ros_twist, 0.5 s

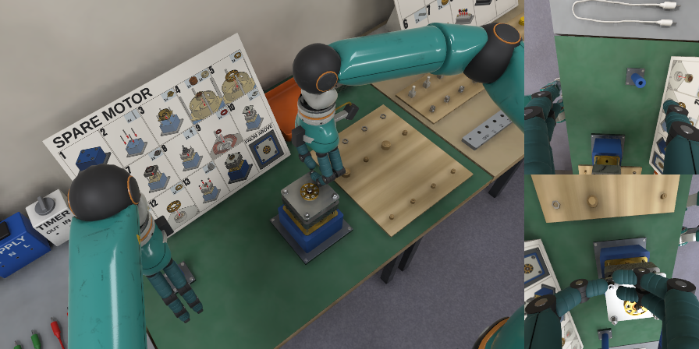R 544 -92 126, -5 9 -99, -96 27 7, 7, tips 0 -13 130, 12 9 129, -12 13 131. L 596 225 172, 0 0 -100, 97 -25 0, 126, tips 0 76 146, 12 -74 147, -12 -74 147. Base. Camera 277 262 778, 44 -36 -82, -75 -65 -11

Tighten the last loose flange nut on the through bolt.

right_twist: {linear: {x: 0.006, y: 0.001, z: 0.001}, angular: {x: 0.04, y: -0.08, z: 0.88}}
right_gripper: {position: 0.007}
right_thumb: {thumb_x: 0.000, thumb_y: 0.000, thumb_z: 0.000}
right_index: {index_x: 0.000, index_y: 0.002, index_z: 0.003}
right_middle: {middle_x: 0.000, middle_y: -0.002, middle_z: -0.002}
left_twist: {linear: {x: 0.000, y: 0.000, z: 0.000}, angular: {x: 0.00, y: 0.00, z: 0.00}}
left_gripper: {position: 0.126}
left_thumb: {thumb_x: 0.000, thumb_y: 0.000, thumb_z: 0.000}
left_index: {index_x: 0.000, index_y: 0.000, index_z: 0.000}
left_middle: {middle_x: 0.000, middle_y: 0.000, middle_z: 0.000}
cmd_vel: {linear: {x: 0.000, y: 0.000}, angular: {z: 0.000}}
